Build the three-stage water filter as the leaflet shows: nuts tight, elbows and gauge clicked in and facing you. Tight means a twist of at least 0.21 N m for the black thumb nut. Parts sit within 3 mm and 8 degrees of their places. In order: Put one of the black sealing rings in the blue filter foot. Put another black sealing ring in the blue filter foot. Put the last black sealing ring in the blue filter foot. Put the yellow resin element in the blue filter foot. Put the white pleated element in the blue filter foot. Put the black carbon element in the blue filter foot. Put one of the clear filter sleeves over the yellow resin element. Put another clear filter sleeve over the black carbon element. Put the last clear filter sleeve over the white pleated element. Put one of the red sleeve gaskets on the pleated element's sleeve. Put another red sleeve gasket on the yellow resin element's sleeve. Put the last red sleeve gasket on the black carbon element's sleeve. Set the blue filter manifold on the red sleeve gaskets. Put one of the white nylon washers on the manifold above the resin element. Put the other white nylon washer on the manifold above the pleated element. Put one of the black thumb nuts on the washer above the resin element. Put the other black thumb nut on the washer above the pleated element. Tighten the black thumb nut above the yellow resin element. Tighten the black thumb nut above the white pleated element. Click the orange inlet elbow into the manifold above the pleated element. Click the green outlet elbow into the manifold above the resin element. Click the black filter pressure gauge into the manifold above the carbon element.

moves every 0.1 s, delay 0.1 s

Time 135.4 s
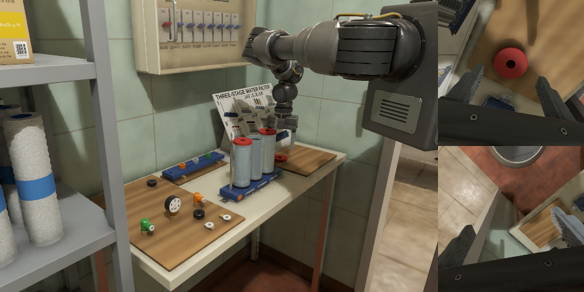C520 R643519490500600500405500469110e704440513 L562608541500600500592500461076e532512496

hold
L500500500
L500502500
L500513500
L500525500
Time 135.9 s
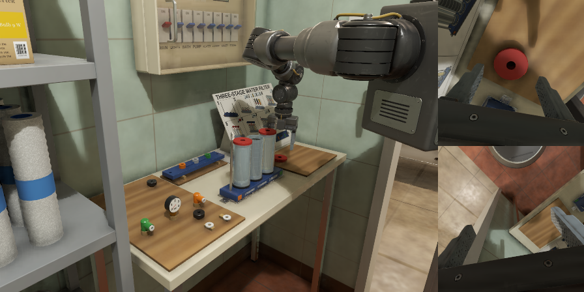C520 R643519490500600500405500469110e704440513 L562609542500600500592500461076e532513496

L500529500
L500524500
L500513500
hold
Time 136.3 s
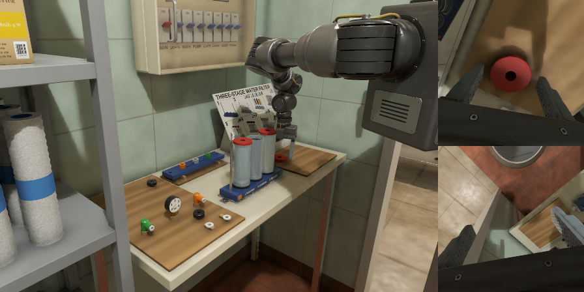C520 R643519491500600500405500469110e704440513 L562619542500600500592500461076e535520496

hold
L500500499500500500476
L500500500
hold
